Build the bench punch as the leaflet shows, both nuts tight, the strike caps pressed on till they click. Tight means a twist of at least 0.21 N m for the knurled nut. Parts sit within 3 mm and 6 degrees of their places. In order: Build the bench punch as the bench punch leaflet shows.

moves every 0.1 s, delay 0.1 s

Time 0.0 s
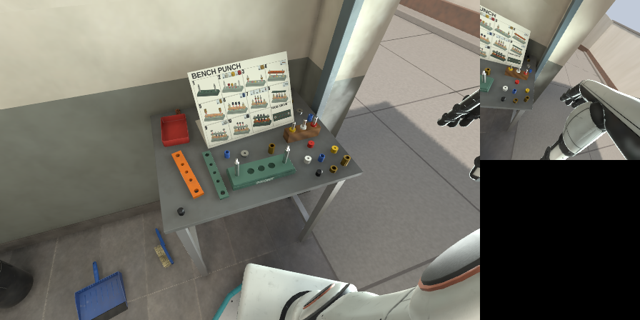C551 R626591339500600499516501599137t521485675i530648677m506649678r482650673l460647646e537531251

hold
B501497504
B504490515
R501500500 B509481530
B514472544
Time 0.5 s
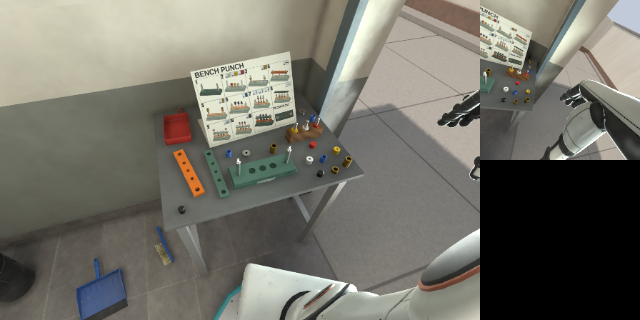C551 R626590341500600499514501599137t521485675i530648677m506649678r482650673l460647646e537531251

B518465555
B521459564
B523456570
B523455572
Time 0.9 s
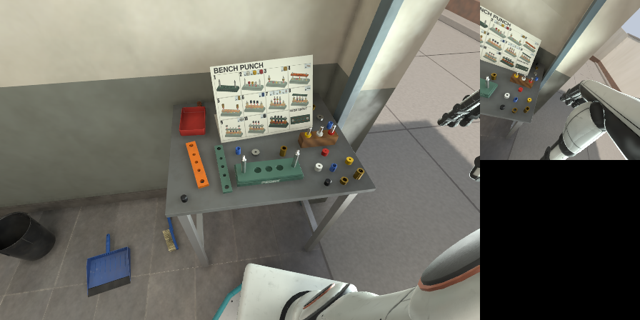C551 R625594343500600499513501599137t521485675i530648677m506649678r482650673l460647646e535535252

B523456570
B521459566
B518464557
B515471548
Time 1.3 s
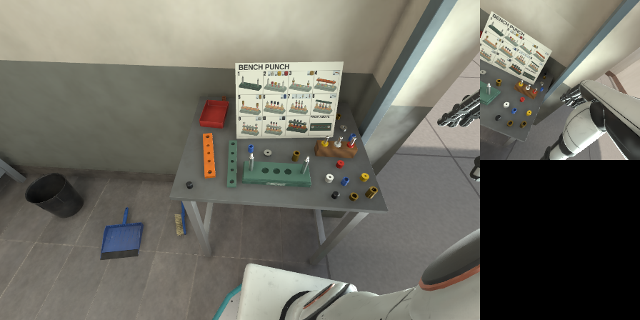C551 R626590343500600499511501599137t521485675i530648677m506649678r482650673l460647646e540530251

B510479534
B506488520
hold
hold
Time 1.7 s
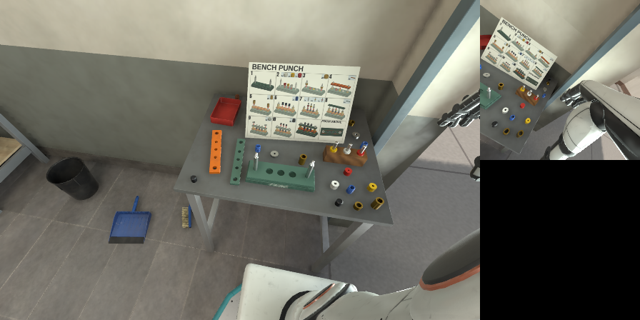C551 R626589338500600499516501599137t521485675i530648677m506649678r482650673l460647646e536529250

hold
hold
hold
R500501500
R500506500e500507500
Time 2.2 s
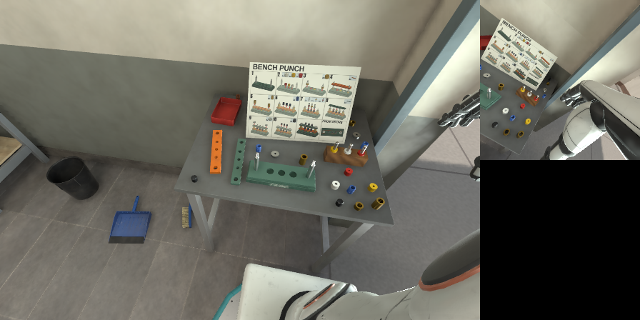C551 R626589338500600499516501599137t521485675i530648677m506649678r482650673l460647646e536529250

R500514500e500515500
R499521500e500520500
R499526500e500521500
R500525499e500521500
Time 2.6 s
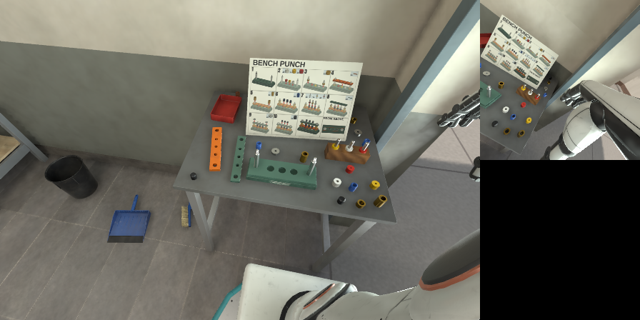C551 R624595336500600499517501599137t521485675i530648677m506649678r482650673l460647646e534536248

R500521499e500521500
R500519500e500520500
R500520500e500520500
R500520500e500520500
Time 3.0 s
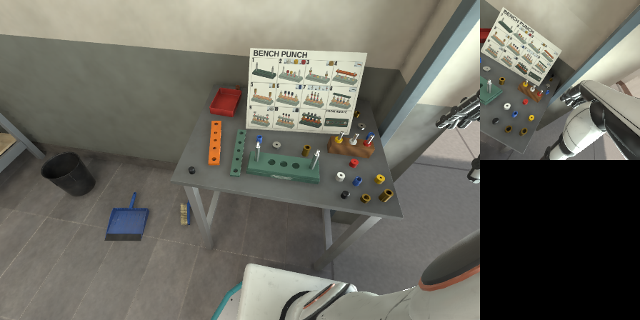C551 R625594336500600499516501599137t521485675i530648677m506649678r482650673l460647646e535533248

R500519499e500520500
R500515499e500520500
R500508500e500516500
hold
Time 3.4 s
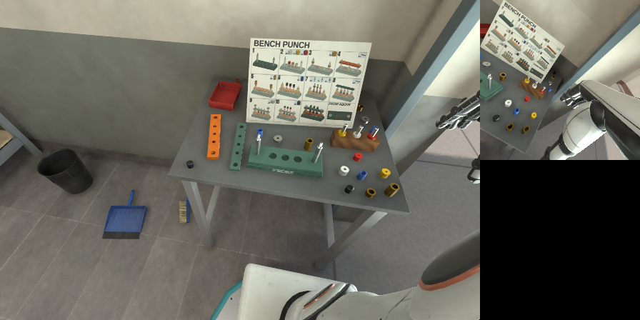C551 R626591336500600499517501599137t521485675i530648677m506649678r482650673l460647646e535530250

R499500500
hold
hold
hold
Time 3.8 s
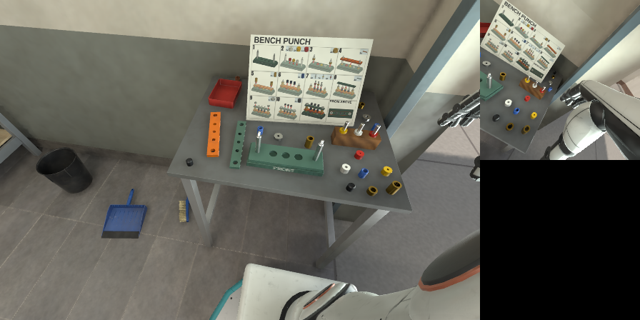C549 R625590346500600499515501599137t521485675i530648677m506649678r482650673l460647646e536531257

hold
Ri501500500m501500500r500485502l500497502
Ri503500500m502500500r501441491l502469509
Rm503500500r502416458l509424494
Ri503501500r503429424l511413454
Rr501467433l506445433
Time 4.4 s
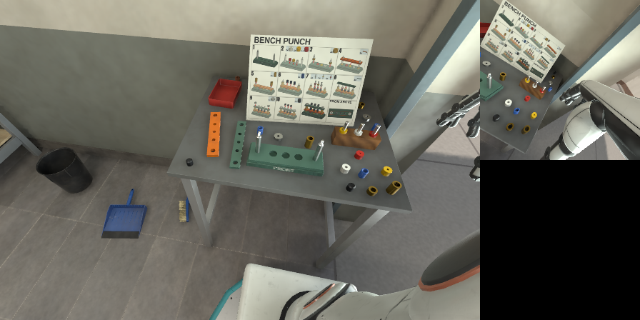C549 R625590346500600499515501599137t521485675i532648677m508649678r483589661l464610655e536531257

Rr501493470l502484452
Rr501500497l499502479
Ri500499500r501501497l501501493
R495504502500499500500t500506502i500494501m500494500l501501495
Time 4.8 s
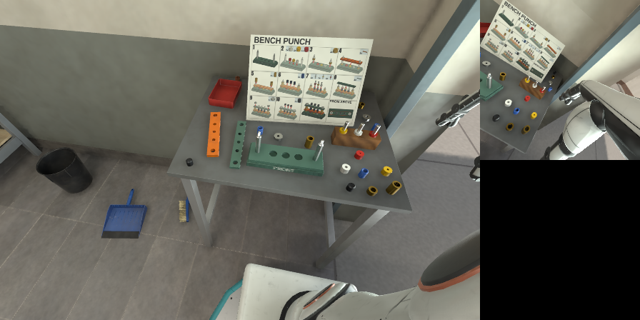C549 R625590346500600499515501599137t521484675i534648677m509649678r485556599l469554590e536531257

R488511507500497500500t500511502i500489501m500488500
R479520512500494500500t500511501i500493499m500488500r500500498
R472527517500492500500t500511500i500496498m500488500
R468530520500491500500t500509499i500494498m500488500
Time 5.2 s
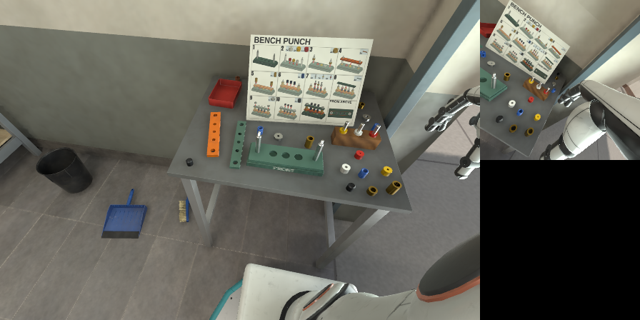C549 R620595349500600499510501599121t522494677i533635679m509639678r486557595l470555585e536531256

R467531520500490500500t500511500i500489500m500488500
R467531519501491500500t500512500i500488500m500488500
R467531519501491500500t500512500i500487500m500488500
R467529519501491500500t500511500i500488500m500488500
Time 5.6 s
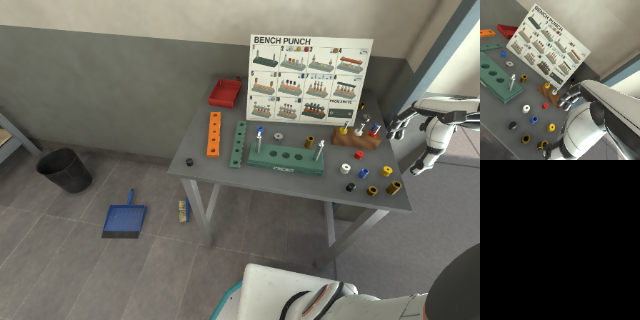C549 R606609358500600498496502600096t522507677i533625678m509624678r486557594l470555585e536531255

R467530519502491501500t500510500i500488500m500488500
R470528517502492501500t500510500i500488500m500488500
R476523514501493501500t500509500i500488500m500488500
R482516511501495500500t500509500i500488500m500490500
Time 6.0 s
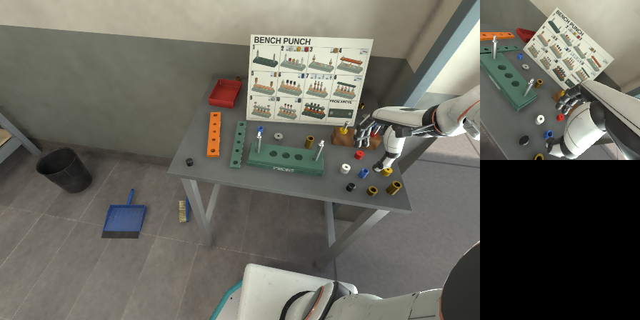C549 R590623367500600498481502598064t522522677i533607678m509606678r486557594l470555585e540531257

R488511507501497500500t500510500i500495500m500495500
R494506503501498501500t500499500i500499500m500499500
R498502501t500510498i500494499m500493498r500500498l500500498
Rt500502500i500498500m500499500r500500499l501500500
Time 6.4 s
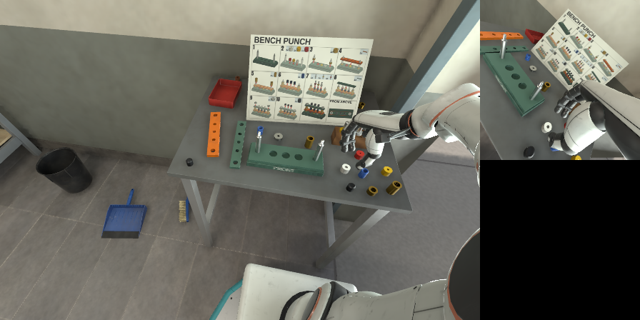C549 R586628369500600498477502597048t522531677i533600678m509599678r486557594l470555585e541531258

R500499500501500500500t500504500r500500501l500500501
Rt500506500i500497500m500498500r500501500l501500500
Rt500499500i500501500m500501500r500500501l500501500
R500503499t499500500l501500500
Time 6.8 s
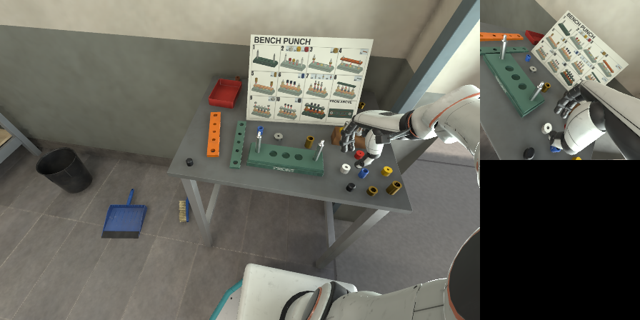C549 R586628370500600499477501597041t522535676i533597678m509597678r486557594l470555585e541531258

R500508499t500498500l500500501
R500514500
R500518501
R499521500
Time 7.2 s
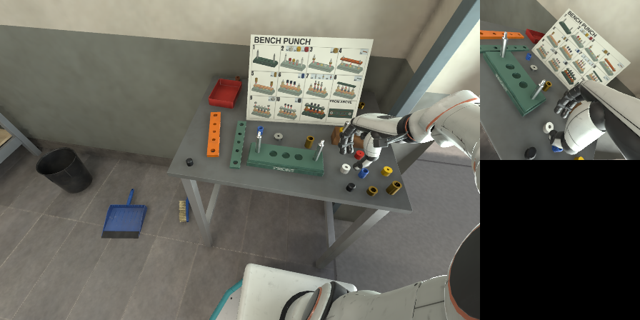C549 R586631370500600499477501597042t521535676i534598678m509598678r486557594l470555585e542531259

R499522500
R499518500
R500513499
R500506499
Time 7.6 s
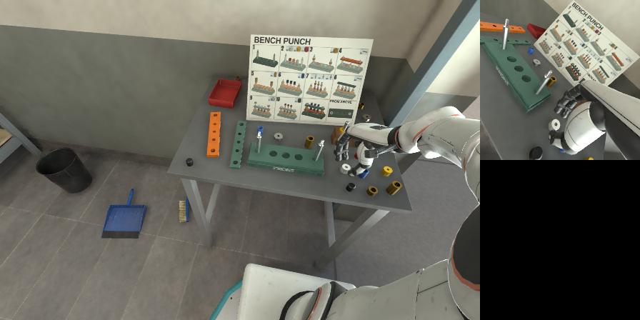C549 R585640370500600499476501597042t522535676i534598678m509598678r486557594l470555585e545530263

hold
hold
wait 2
Rt500502500i500497500m500497500
Rt500504500i500495500m500496500
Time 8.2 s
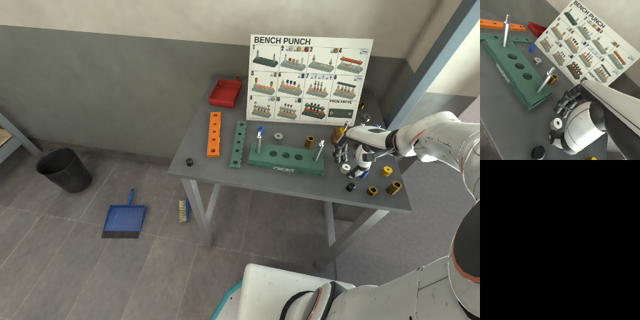C549 R585642370500600499477501597042t522535676i534598678m509598678r486557594l470555585e545530263

Rm500496500
Rt500503500i500495500m500496500
Rt500503500i500495500m500496500
Ri500495500m500496500
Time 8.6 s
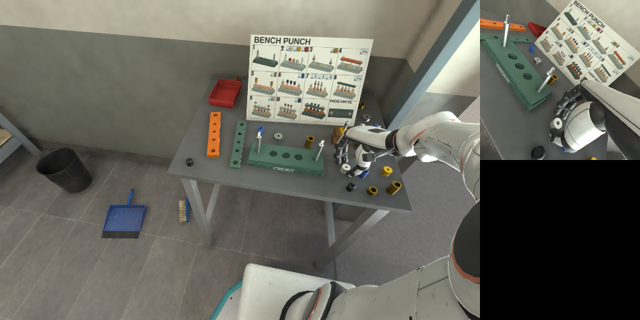C549 R585642370500600499477501597032t522539676i534592678m509593678r486557594l470555585e545530263

Rt499503500i500495500m500496500
Rt499503500i500495500m500496500
Rt500503500i500495500m500496500
Rt500504500i500495500m500495500
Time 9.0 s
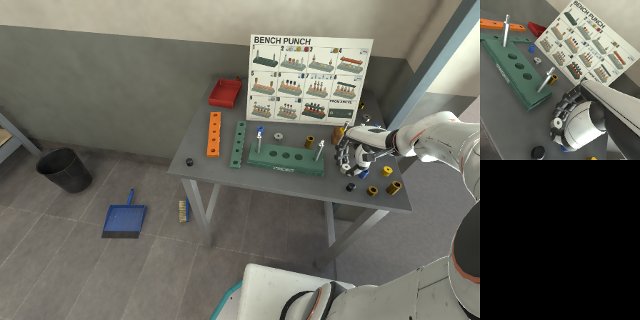C549 R585642370500600499477501597022t521543676i534585678m509587678r486557594l470555585e545530263

Rt500504500i500495500m500495500
Rt500499500i500495500m500495500
Rt500502499i500498499m500499499r500500499l500500499
Rt501508498i499497498m500498498r500500497l500500497
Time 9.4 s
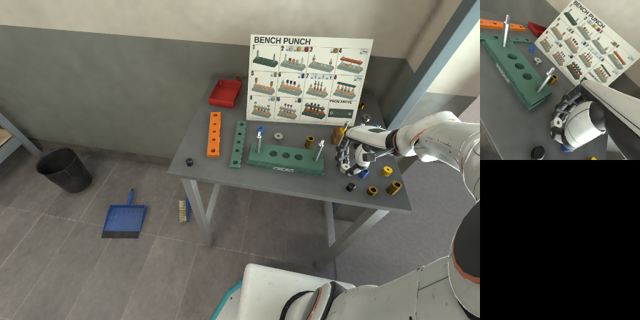C549 R585642370500600499477501597018t521543677i534581679m509583678r486557594l470555585e545530263

Rt501514497i499497498m500498498r500500496l501500496
Ri499496498m500496498r500500496l501501496
Ri499494498m500495498r500500496l501501496
Ri499493498m500494498r500500496l501501496
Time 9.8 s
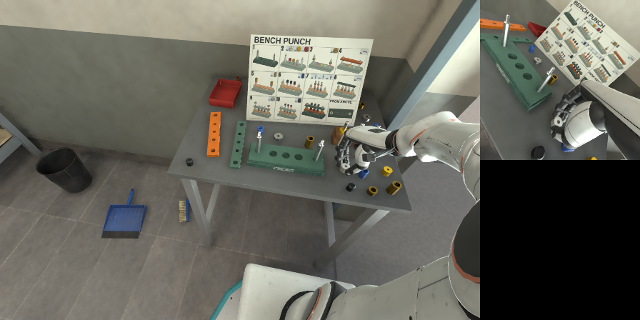C549 R585642370500600499477501597016t521546676i534582678m509584677r486557590l470556581e545530263

Rr500500496
Rr500501496l500501497
Rr500501496l500501497
hold
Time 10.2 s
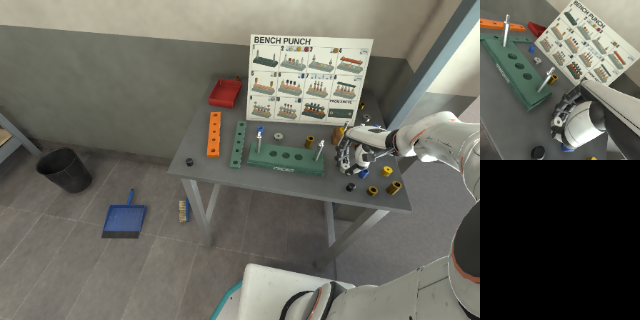C549 R585642370500600499477501597015t521546676i534581678m509584677r486557585l470557576e545530263

Rt502511497i498494498r499501496l500501497
hold
R500499500
R500492499r500502499l500501499
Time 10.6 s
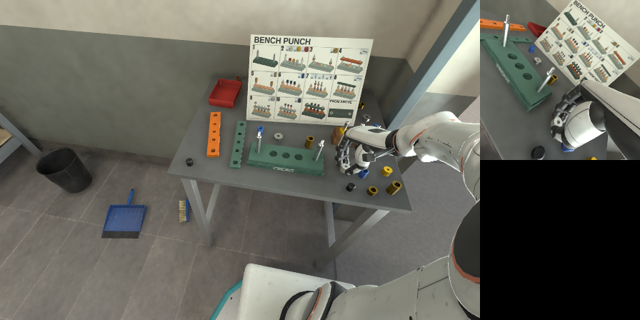C549 R585642370500600499477501597015t521546676i534582678m509583677r486558581l469559573e545530263

R500481499500499500500
R499468500500497500500
R497458500500496500500r499502499
R494452501500495500500
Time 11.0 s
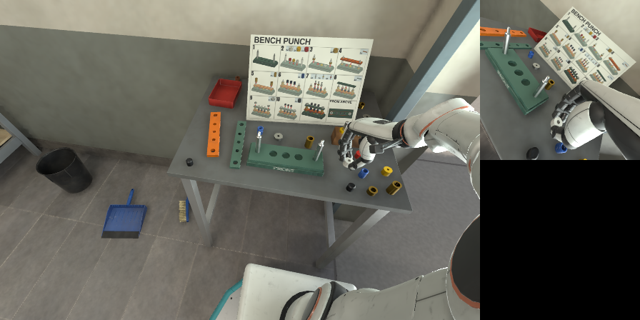C549 R585629370500600500473500596015t522546676i534582678m509583677r486560580l469560572e542531259

R491451502500494500500
R485455503499493500500
R478460504499492501500
R467472507499492501500
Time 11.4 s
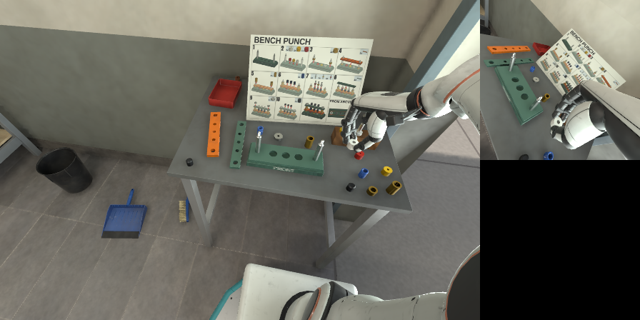C549 R579612371501600500465500594015t522546676i534582678m509583677r485561580l469560572e540531255

R458488509499492501500
R453497509500492501500
R452499508500493501500
R456506507500494501500
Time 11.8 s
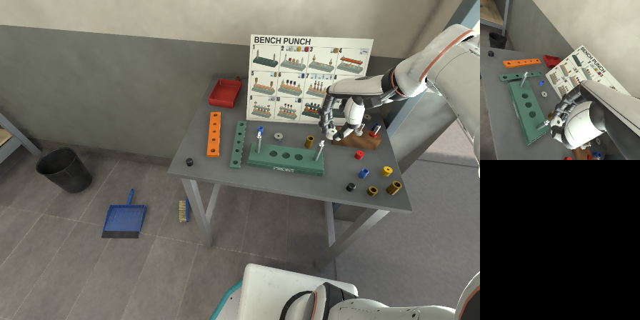C549 R562607374501600499454501589015t522546676i534582678m509583677r485561580l469560572e540531252

R462517507501494501500
R474531505501495501500
R489541501
R498543500
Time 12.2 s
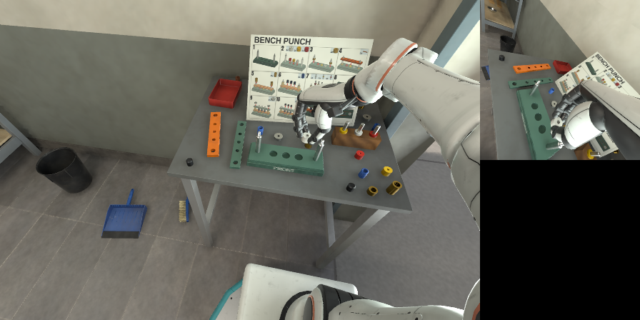C549 R547619377502600499448502585015t522546676i534582678m509583677r485561580l469560572e542531254

R501538500
R501528499
R501518499
R501509499
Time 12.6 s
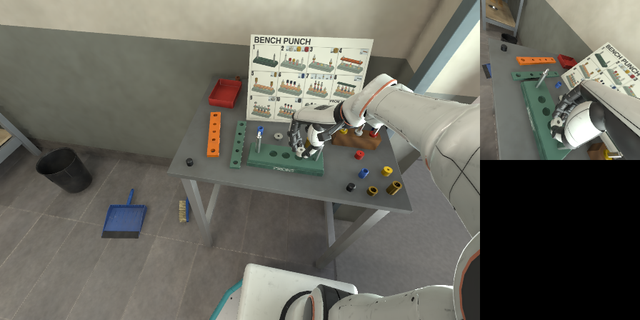C549 R547631377501600499448501585015t522546676i534582678m509583677r485561580l469560572e543531257

hold
hold
hold
hold
hold
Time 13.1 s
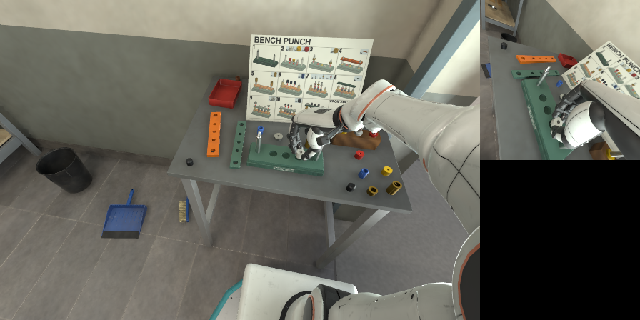C549 R547633377501600499448501585015t522546676i534582678m509583677r485561580l469560572e543531258

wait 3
R499501500
R499503500
R499504500
R500503500
R500501499
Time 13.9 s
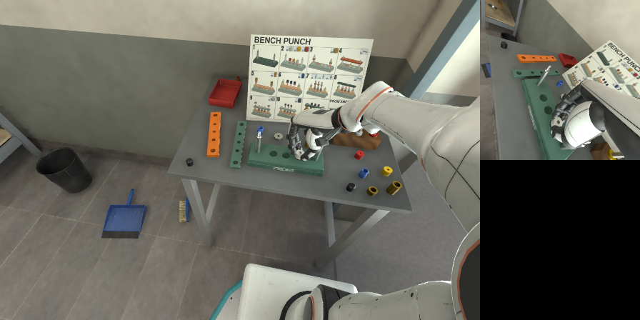C549 R547634377501600499448501585015t522546676i534582678m509583677r485561580l469560572e543530259

hold
hold
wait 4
R500500499
R500501499t500511497
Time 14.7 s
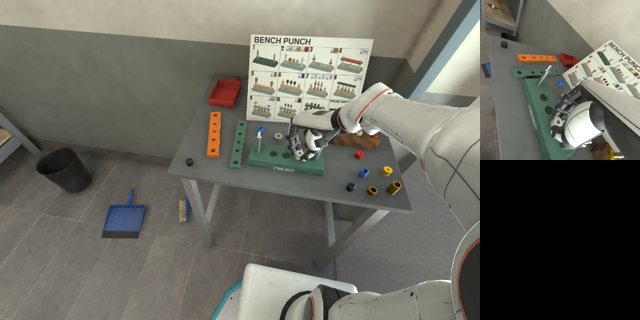C549 R547634377501600500448501585015t522546676i534582678m509583677r485561580l469560572e543530259

R500502499
R501503499
hold
hold
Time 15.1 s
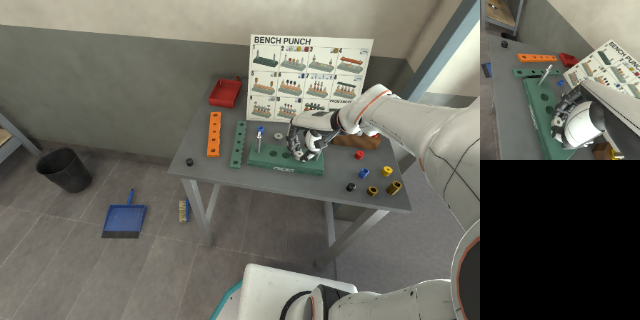C549 R547635377501600500448501585015t521546676i534582678m509583677r485561580l469560572e543530259

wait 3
R500501500t500506499i499497499m500498499
R500500500t500501500i500499500m500499500
Rt500499500i500501500m500501500
R501500499t500498500i500502500m500502500
Rt500498500i500503500m500502500
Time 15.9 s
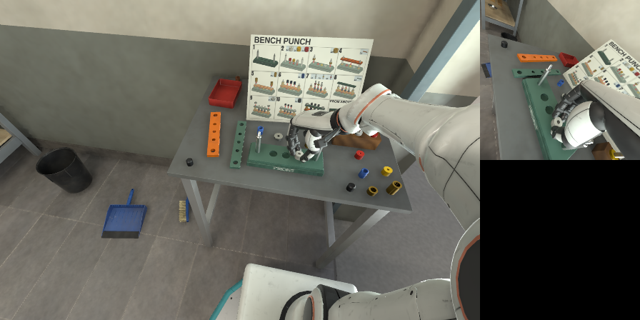C549 R547635377501600499448501585017t521545677i534582678m509584678r485561580l469560572e543530259

Rt500497500i500503500m500503500
Rt500490500i500512500m500510500r500497504l501497503
Rt500488500i500515500r501496505l500498504
Rt501489500r500499507l501497508
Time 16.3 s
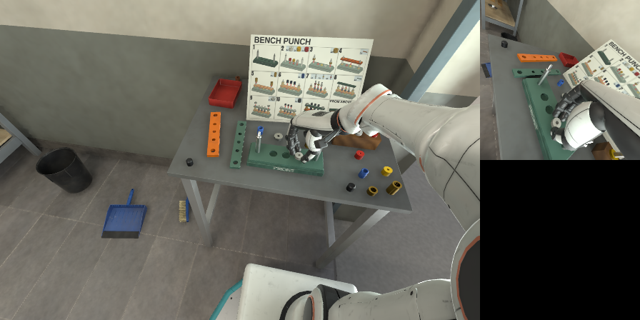C549 R547635377501600499448501585025t521542676i534587678m509589678r485560580l469559573e543530259

Rt501493500i500505500r500499505l501499504
Rl502497505
Rt500503500r500499507l501499505
R500498500t500509499i500498499m500497499r500500504l501500504
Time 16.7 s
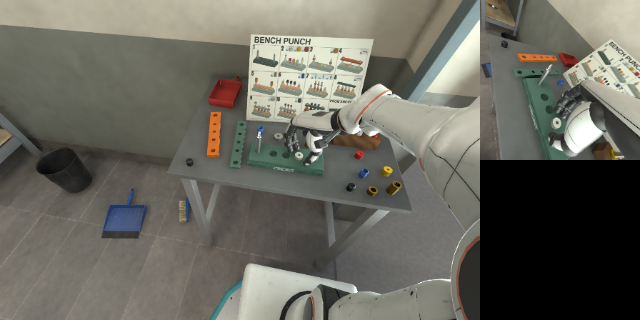C549 R547635377501600500448501585046t522531676i534599678m509596678r486557588l470556580e543530259

R500488500t500514498i499495499m500495498r500501499l500502499
R500475500t501514498i499494499m500495498r500500496l501501496
R500462500r500500496
R502454500t499493502i501503501m500504502r500499505l500499504
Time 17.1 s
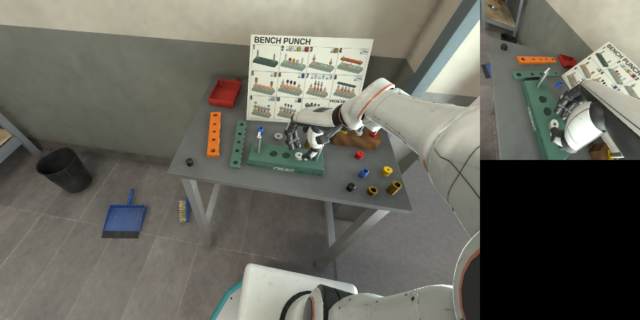C549 R547628377501600500448501585026t522545674i533593677m509591676r486557589l470556580e542531255

R509453499499501500500i501503501m500505502r500501505l499500504
R519459497499502500500t499491502r500500503l500500503
R533477495499503501500r500500501l500500501
R545494494499503501500
